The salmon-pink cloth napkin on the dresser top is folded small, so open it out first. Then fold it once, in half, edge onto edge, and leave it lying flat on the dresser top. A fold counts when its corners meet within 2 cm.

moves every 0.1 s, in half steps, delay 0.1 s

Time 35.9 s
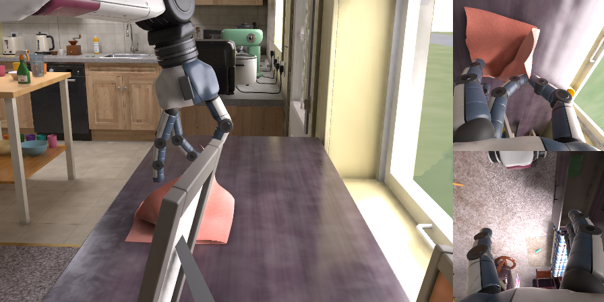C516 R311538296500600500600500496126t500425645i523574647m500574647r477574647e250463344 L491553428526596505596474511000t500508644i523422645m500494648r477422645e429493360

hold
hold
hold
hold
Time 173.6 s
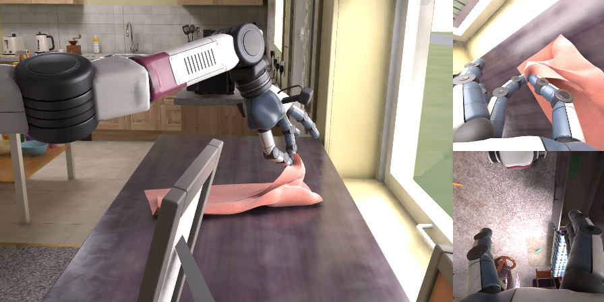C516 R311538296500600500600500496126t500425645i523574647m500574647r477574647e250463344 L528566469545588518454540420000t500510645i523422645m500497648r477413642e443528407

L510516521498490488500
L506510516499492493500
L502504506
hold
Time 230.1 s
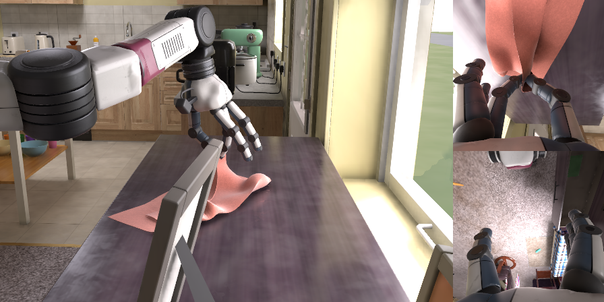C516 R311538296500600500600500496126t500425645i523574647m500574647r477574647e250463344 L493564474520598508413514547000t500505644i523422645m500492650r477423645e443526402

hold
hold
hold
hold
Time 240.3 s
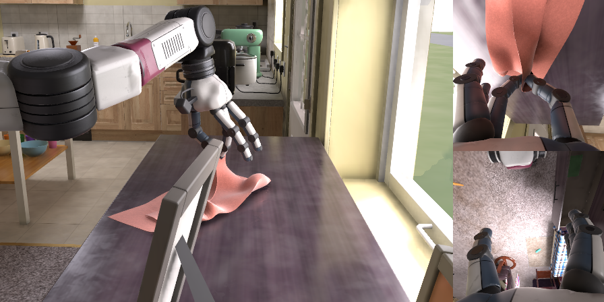C516 R311538296500600500600500496126t500425645i523574647m500574647r477574647e250463344 L493564474520598508413514547000t500505643i523422645m500492650r477423645e443526402

hold
hold
hold
hold
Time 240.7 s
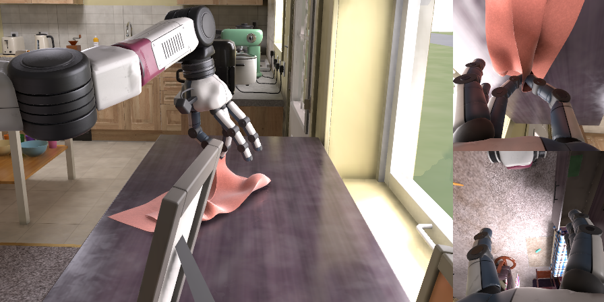C516 R311538296500600500600500496126t500425645i523574647m500574647r477574647e250463344 L493564474520598508413514547000t500504643i523422645m500492650r477423645e443526402

hold
hold
hold
hold
hold
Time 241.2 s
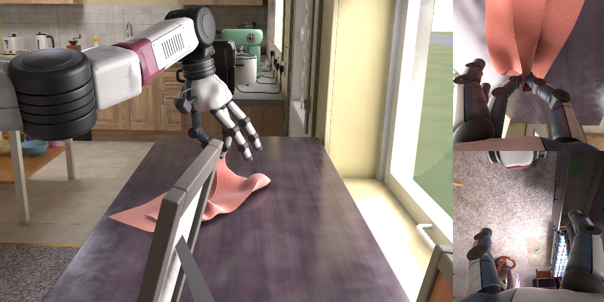C516 R311538296500600500600500496126t500425645i523574647m500574647r477574647e250463344 L493564474520598508413514547000t500504643i523422645m500492650r477423645e443526402

hold
hold
hold
hold
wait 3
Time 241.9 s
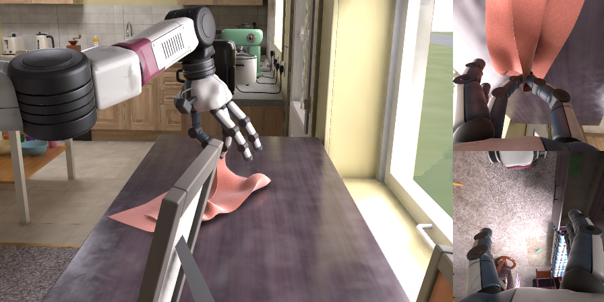C516 R311538296500600500600500496126t500425645i523574647m500574647r477574647e250463344 L493564474520598508413514547000t500504643i523422645m500492650r477423645e443526402

hold
hold
hold
hold
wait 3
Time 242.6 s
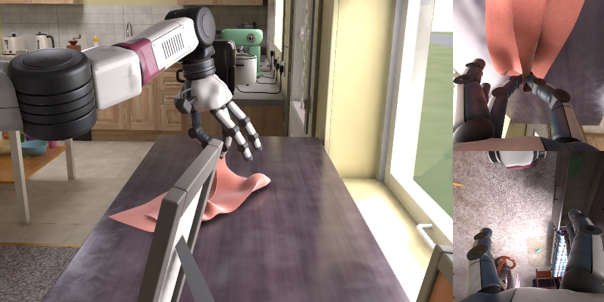C516 R311538296500600500600500496126t500425645i523574647m500574647r477574647e250463344 L493564474520598508413514547000t500504643i523422645m500492650r477423645e443526402

hold
hold
hold
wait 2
L500502506495506497500
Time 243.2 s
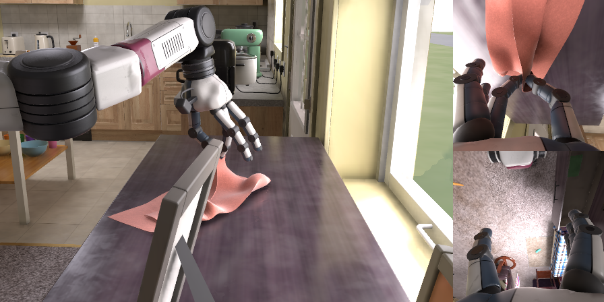C516 R311538296500600500600500496126t500425645i523574647m500574647r477574647e250463344 L493564474520598508413514547000t500504643i523422645m500492650r477423645e443526402

L498502510489512491500
L496504517484518487500
L497504518480522486500
L497506518479524484500
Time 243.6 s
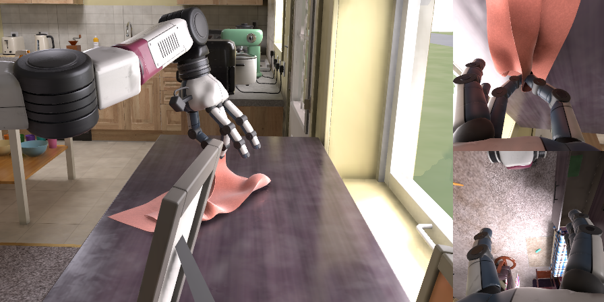C516 R311538296500600500600500496126t500425645i523574647m500574647r477574647e250463344 L493565476526596498419523553000t500504643i523422645m500492650r477423645e443526407

L497508518477524482500
L496510517477522482500
L494512515476522484500
L495516512475522482500
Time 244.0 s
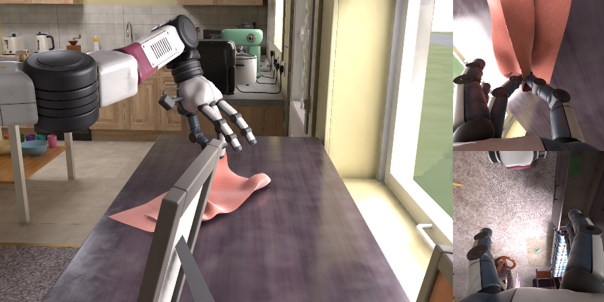C516 R311538296500600500600500496126t500425645i523574647m500574647r477574647e250463344 L493566479535591477432542561000t500504643i523422645m500492650r477423645e440528420

L495518512475522482500
L495518512476522484500
L493518511476522484500
L495516510478518487500
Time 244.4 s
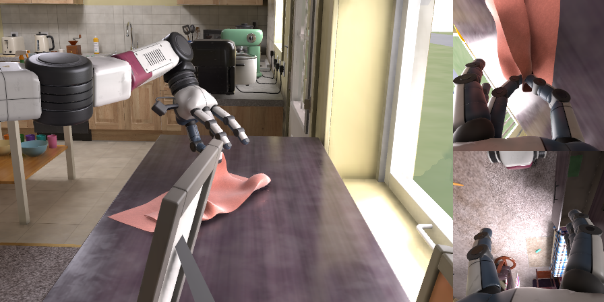C516 R311538296500600500600500496126t500425645i523574647m500574647r477574647e250463344 L492570481539580455448560561000t500505644i523422645m500492650r477423645e434529434

L496514508483516489500
L498510504487512490500
L498506504489508493500
hold
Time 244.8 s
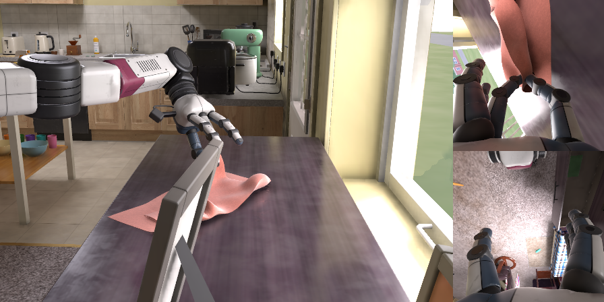C516 R311538296500600500600500496126t500425645i523574647m500574647r477574647e250463344 L491572482539571442460570559000t500505644i523422645m500492650r477423645e425530448

hold
hold
hold
L500502500
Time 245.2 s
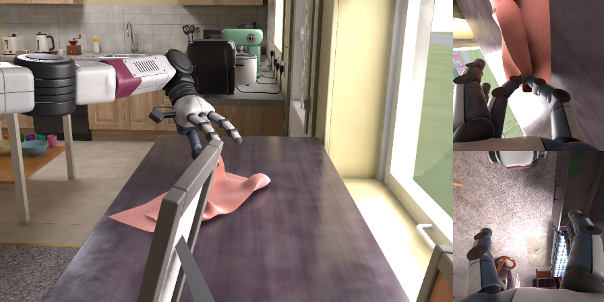C516 R311538296500600500600500496126t500425645i523574647m500574647r477574647e250463344 L491572482539570440461571558000t500505644i523422645m500492650r477423645e422530452

hold
hold
hold
hold
hold
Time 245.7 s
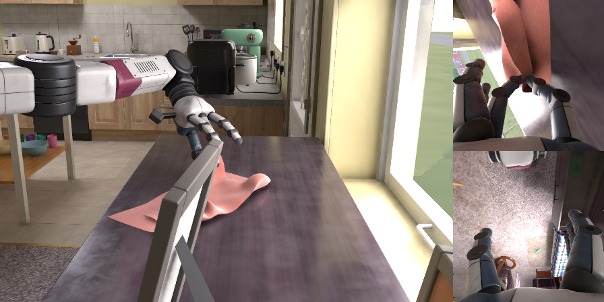C516 R311538296500600500600500496126t500425645i523574647m500574647r477574647e250463344 L491573482539570440461571558000t500505644i523422645m500492650r477423645e422531452

hold
hold
hold
hold
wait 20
